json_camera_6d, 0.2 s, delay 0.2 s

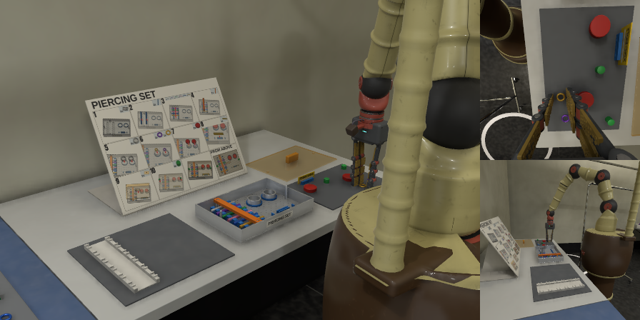R 350 56 1440, -2 93 38, -68 -29 68, 28. Base. Camera 605, 2 -93 -37
{"arm": {"position": [0.350, 0.056, 1.440], "rotation": [-0.736, 0.246, -0.630, -0.677, -0.288, 0.678], "gripper": 0.028}, "base": [0.000, 0.000, 0.000]}

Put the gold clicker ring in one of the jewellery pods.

{"arm": {"position": [0.349, 0.056, 1.441], "rotation": [-0.736, 0.248, -0.629, -0.676, -0.291, 0.677], "gripper": 0.018}, "base": [0.000, 0.000, 0.000]}
